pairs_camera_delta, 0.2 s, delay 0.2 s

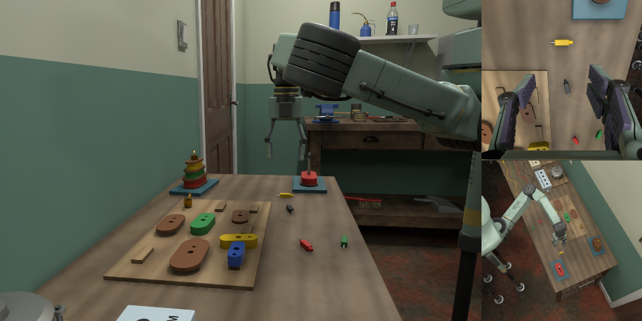R 118 -19 917, 1 98 20, 99 2 -15, 69. Base. Camera 1098, -1 -98 -20

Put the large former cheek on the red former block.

position x=-57 y=+27 z=-89 rotation rx=-0.3 ry=-0.1 rz=+0.1
